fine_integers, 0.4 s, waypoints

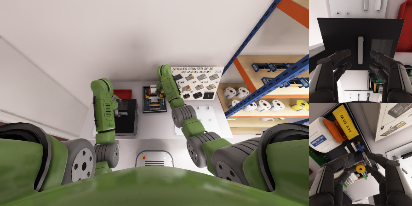R 592 -62 115, 0 0 -100, -40 -92 0, 32, tips 18 -24 146, 18 24 146, -18 18 148, -18 -18 148. L 413 254 183, 0 0 -100, 100 0 0, 46, tips 18 31 147, 18 -31 146, -18 -31 147, -18 31 146. Base. Head 0 60. Camera 101 1 827, 50 0 -87, 0 -100 0
59200,-6177,11474,30719,-6401,16,3200,1844,-2421,14629,1842,2380,14642,-1842,1807,14804,-1842,-1766,14846,41294,25406,18279,22180,22243,-25,4570,1848,3073,14657,1842,-3097,14629,-1842,-3104,14679,-1842,3086,14636,0,0,0,16,10478

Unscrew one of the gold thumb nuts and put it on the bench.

59306,-5538,11389,31347,-1368,-3,3188,1844,-2347,14631,1842,2372,14646,-1842,1029,14607,-1842,-526,14442,41278,25403,18284,22184,22246,-5,4655,1848,3088,14659,1842,-3186,14604,-1842,-3166,14646,-1842,3120,14612,-7,7,0,11,10476
